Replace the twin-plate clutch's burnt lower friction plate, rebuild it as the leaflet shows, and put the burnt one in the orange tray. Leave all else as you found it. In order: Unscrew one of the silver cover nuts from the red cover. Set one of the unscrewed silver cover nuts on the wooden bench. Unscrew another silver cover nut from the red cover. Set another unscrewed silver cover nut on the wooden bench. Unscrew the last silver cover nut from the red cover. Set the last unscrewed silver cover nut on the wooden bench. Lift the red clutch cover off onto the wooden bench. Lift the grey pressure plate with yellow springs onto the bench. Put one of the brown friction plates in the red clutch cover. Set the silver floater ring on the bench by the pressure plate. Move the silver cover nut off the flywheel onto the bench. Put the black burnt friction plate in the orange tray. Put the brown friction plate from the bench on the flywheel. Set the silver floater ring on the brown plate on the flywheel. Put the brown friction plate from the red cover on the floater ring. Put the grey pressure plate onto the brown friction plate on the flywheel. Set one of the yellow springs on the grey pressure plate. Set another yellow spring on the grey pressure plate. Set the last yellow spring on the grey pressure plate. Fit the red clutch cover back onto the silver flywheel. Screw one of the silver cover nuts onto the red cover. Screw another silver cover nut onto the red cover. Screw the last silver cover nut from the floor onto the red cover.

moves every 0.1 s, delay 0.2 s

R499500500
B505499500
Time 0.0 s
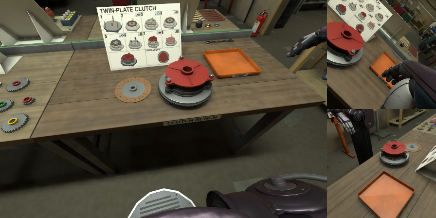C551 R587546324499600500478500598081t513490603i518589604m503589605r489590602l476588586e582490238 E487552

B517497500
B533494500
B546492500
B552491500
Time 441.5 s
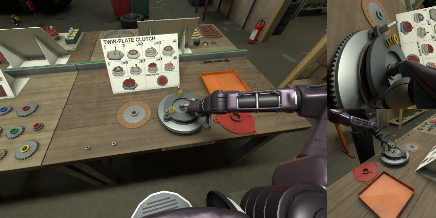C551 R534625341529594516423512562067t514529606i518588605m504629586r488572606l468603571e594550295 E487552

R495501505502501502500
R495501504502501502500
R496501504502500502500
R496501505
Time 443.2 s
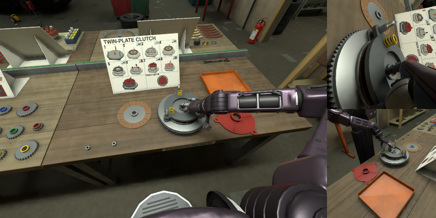C551 R535625341529594517423512563081t507504605i519598600m504629586r487589604l468603571e595550293 E487552

Rt505495499r502496500
Rt504504502i500497501r502496499
Rt502506503r501498499
Rt501504502
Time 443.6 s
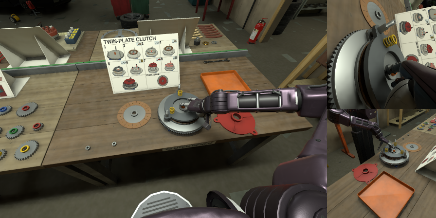C551 R535625341529594517423512563081t511485601i518596601m504629586r489585603l468603571e594550294 E487552

R499500499
hold
Rt501501500
R499497499
R499491499
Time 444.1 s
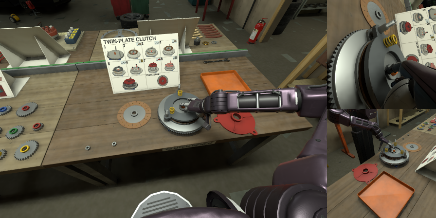C551 R535625341529594517423512563081t512489603i518595601m504629586r489583603l468603571e595550294 E487552

R499486499
R499485499
R499488499
hold
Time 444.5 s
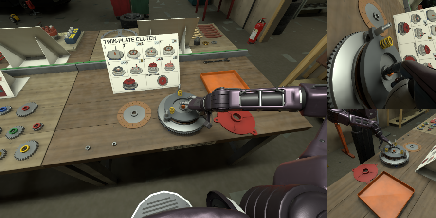C551 R535621340529594517423512563081t513489603i518595601m504629586r489583603l468603571e595549293 E487552

R499498500
hold
hold
Rt499510502i499492504m499496504r500498499
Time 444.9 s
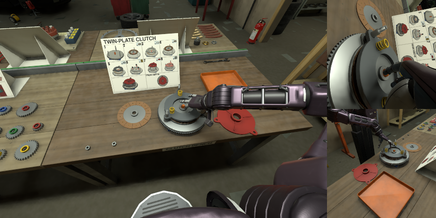C551 R535619340529594517423512563081t513489603i518595601m504629586r489583603l468603571e596548292 E487552

Rt499511502i499486504m499489510
Rt500509501i500490503m499483514r500499500
Ri500501499m500482513
Rm500481511
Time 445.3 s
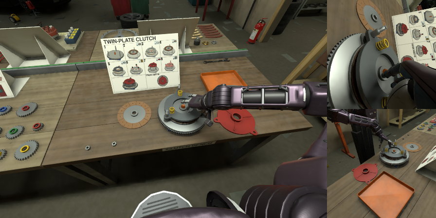C551 R535619341529594517423512563081t512499605i517581607m503618596r489581602l468603571e596548292 E487552

Rm500485507
Rm500489504
Rm500493501
Rm500494500
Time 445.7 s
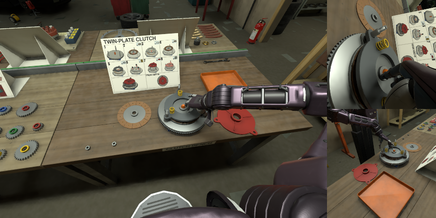C551 R535619340529594517423512563079t513501604i517585605m503598607r489582602l468603571e596548292 E487552

Rm500494500
Rm500494500
Rm500493499
Rm500494499
R496498504499500503500m500494499
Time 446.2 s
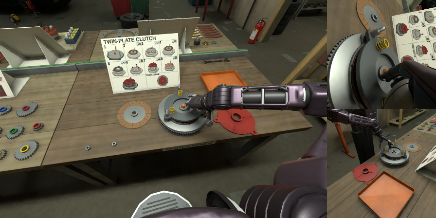C551 R535619340529594517423512563074t513500604i517585605m503587607r489582602l468603571e596548292 E487552

R489496511496499509500m500496499
R484494517494499514500
R483494519493499515500
R485495517493496513500
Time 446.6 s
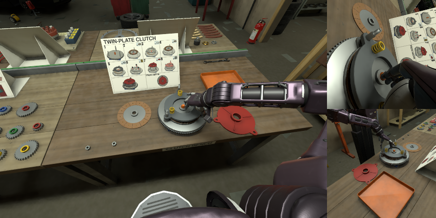C551 R532618343521597513422508562071t513500604i517586605m503581606r489582602l468603571e595548293 E487552

R488497514494490509500
R491498511496485505500e492502509
R493499508496483503500e493506508
R494500506496483502500
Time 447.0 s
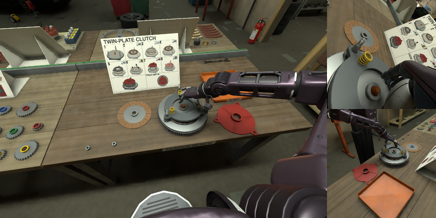C551 R526616350504600505416501554071t513500604i517586605m503581605r489582602l468603571e592546297 E487552

R495501505496482502500
R496501504496482502500
R497501503497482501500
R498501502498482500500
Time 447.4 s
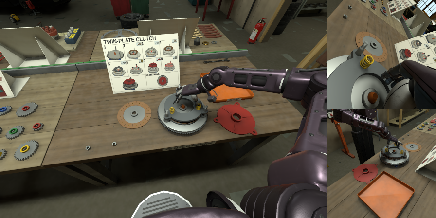C551 R524617353500600499404501528071t513500604i517586605m503581605r489582602l468603571e587550302 E487552

R498501502498482500500
R499501501498482500500
R499501500498482500500
R499501500499482500500
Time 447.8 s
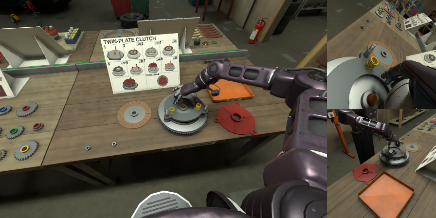C551 R523618354500600496400500503071t513500604i517586605m503581605r489582602l468603571e582553306 E487552

R499502500498482500500
R500502500498482500500e483502512
R500502500498482500500e481499513
R500501501499486499500
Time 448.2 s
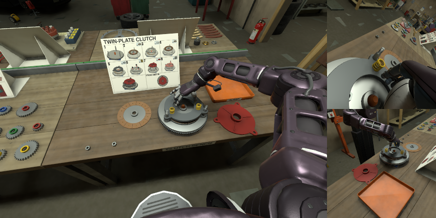C551 R523618354501600494402500480071t513500604i517586605m503581605r489582602l468603571e578555309 E487552

R499500500
hold
R500499498500500500500
hold
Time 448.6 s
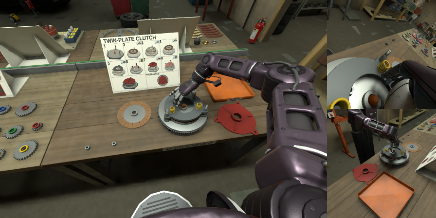C551 R524618355502600492406500465071t513500604i517587605m503581605r489582602l468603571e572554313 E487552

hold
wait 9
R498503499499500499500
R497506499
R496507499498500499500
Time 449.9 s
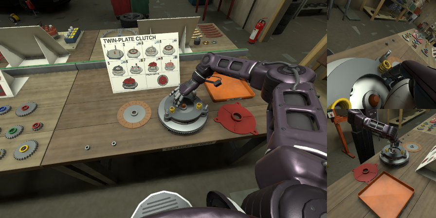C551 R524618354502600492406499465072t513500604i518588605m503581605r489582602l468603571e572554313 E487552

R496506499498500499500
R497506499
R498507500
R499507499
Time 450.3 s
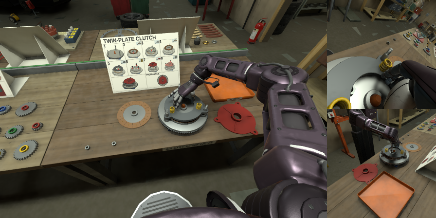C551 R523621354504599489406500465072t513500604i518588605m503581605r489582602l468603571e570556314 E487552

R499507499i501503498
R499507499i501508496
hold
hold
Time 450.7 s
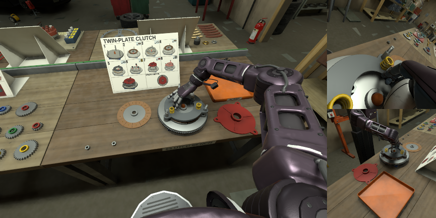C551 R522623355503599489406499465072t513500604i518589604m503581605r489582602l468603571e569557315 E487552

hold
R498501497
R498498497
R497496498
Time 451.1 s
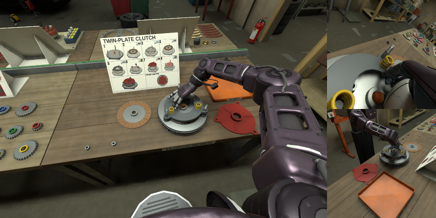C551 R522623355502599489406498465073t513500604i519591603m503581605r489582602l468603571e568558314 E487552

R497494498
R498495498i501507497
hold
Ri500504498
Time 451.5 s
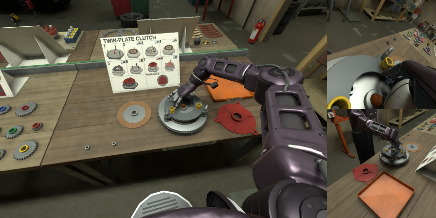C551 R522621354504599489406500465075t513500604i519594602m503581605r489582602l468603571e570557314 E487552

hold
Ri500503498
Ri499493503
Ri500492503
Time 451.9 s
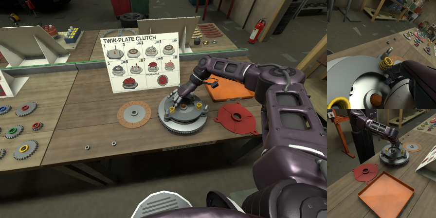C551 R522621354504599489406500465076t513500604i519597601m503581605r489582602l468603571e570556314 E487552

hold
Ri500498500
hold
hold
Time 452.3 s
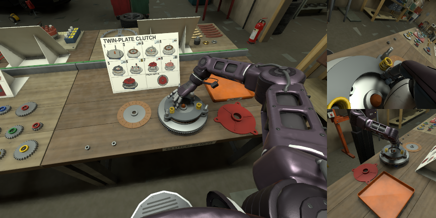C551 R522621354504599489406500465071t513500604i518585605m503581605r489582602l468603571e570556314 E487552

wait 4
R499502499
R499505499
R500506499
R500505499
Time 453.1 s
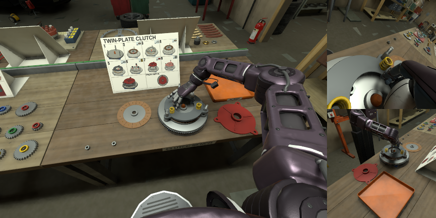C551 R522622354504599489406500465070t513500604i518584606m503581605r489582602l468603571e569557314 E487552

hold
hold
hold
R499501499
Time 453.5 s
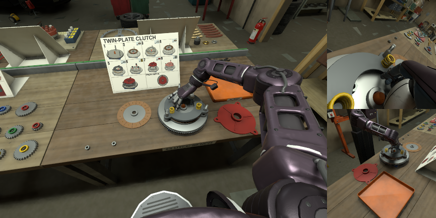C551 R523624354504599489406500465070t513500604i518584606m503581605r489582602l468603571e569558314 E487552

R500503498
R500504498
R500503499
R499503499
R498503499
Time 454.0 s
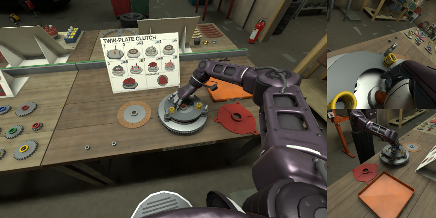C551 R523625354504599489406500465070t513500604i518585606m503580605r489582602l468603571e569559314 E487552

hold
Rm499502500
Rm498503500
Rm498504500
Rm498505500
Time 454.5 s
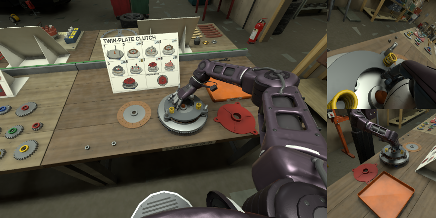C551 R522625355503599489406499465070t513501604i518585606m503580605r489582602l468603571e568559314 E487552

Rt500499500m498506501
R499504500
Rt500503500m498507501
Rt500506500
Rm498507500
Rt500497500
Rm499507500
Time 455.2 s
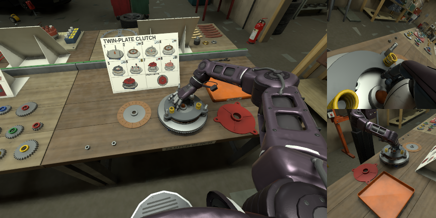C551 R523625355502599490406499465068t513503604i518585605m503581606r489582602l468603571e568559315 E487552

Rt500489500i500509497m499511500r500507500
Rt501482497i501509497m500517497r499516496
Rt504476493i502508497m500519496r498519494
Rt509473489i503508496m500520495r497519493
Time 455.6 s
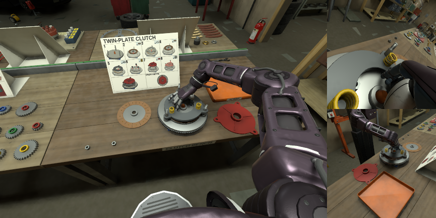C551 R523625355502599490406499465072t512500605i518587605m503581605r489583603l468603571e568560315 E487552

Rt513471487i505507496m500520495r495518493
Rt517470486r492518492
Rt520470484i505508496m498520495r489518492
Rt522469482m497519495r486517492
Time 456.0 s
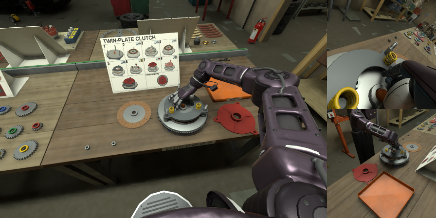C551 R523625355503599490406499465076t514499606i520590604m505585605r491587602l468603571e568559314 E487552

Rt522469481i502508496m496519495
hold
hold
hold
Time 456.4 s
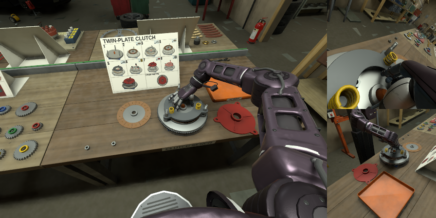C551 R523626355502599490407498464076t519498606i521589604m504585605r488586602l468603571e568560314 E487552

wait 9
Rt493477491i498508496m500520495r499519493
Rt491477491m501520495
Rt491478491i497508496
Rt492479491i498508496m502520494r499519492
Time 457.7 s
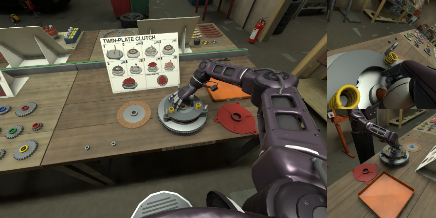C551 R523626355502599489407498464076t518499606i520590604m503586605r488587602l468603571e568560314 E487552

Rt491478491
R495504499i502508496r498518492
hold
hold
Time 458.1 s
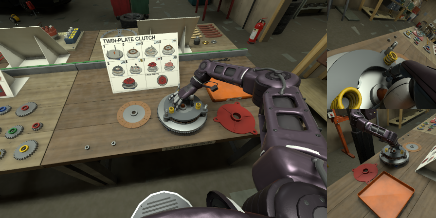C551 R523626355502599489406499467077t515500606i517592603m504588605r489589602l468603571e568559314 E487552

hold
R496504499500497498500t498473489i503508496m499519494r497518492
R497503500500497497500t500471488i505508496r496518492
R498503500501497497500t503469486i507507496m498519493r495518492
R499503501501498496500t508468485i508507496m497519493r494518492
R500503501501498496500t510467484m497519493r492518491
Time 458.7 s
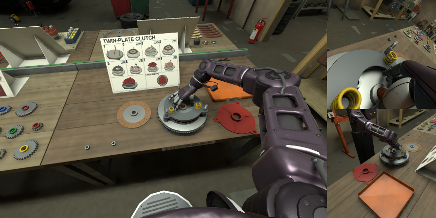C551 R523625355504599489406500467076t515502606i519592603m504589605r489590602l468603571e568559314 E487552

R501502501501499495500t510466483i503508496m496519493r491517491
Rt512467484i498508496m496519493r490517491e497495502
hold
hold
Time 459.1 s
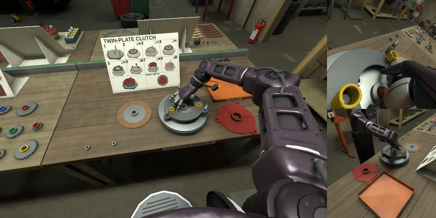C551 R525626355506599491406502465077t518504607i524594602m504593603r489592601l468603571e569558314 E487552

hold
hold
R500501500500501498500
R500500500
R500499500500501499500
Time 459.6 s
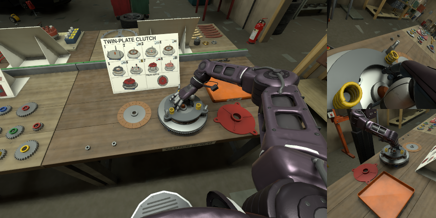C551 R525626355506599491407502464078t518504607i522595602m503594603r488592601l468603571e568559315 E487552

hold
hold
R500498500
R500498500500501500500
R500497500
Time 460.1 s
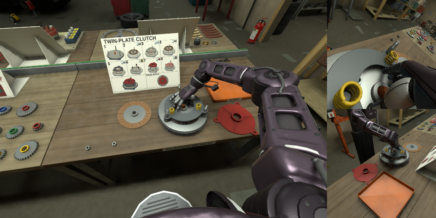C551 R525626355506599490407502464078t518505607i521595602m502596603r487592601l468603571e568559314 E487552

R500496499500501500500
R500496499500501500500
hold
Rt504468488i500509494m502519491r500518491
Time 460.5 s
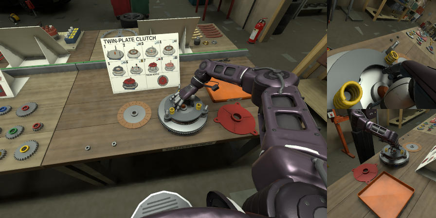C551 R525626355505599489407501464078t518505607i521595602m502596603r487592601l468603571e569559314 E487552

Rt502470490i499507495m503519491r501518491
Rt499471490i497507495m505519491r501518490
Rt496470490i497513492m504518491r500518490
R499496498t495468489i499517489m504518491r498518490
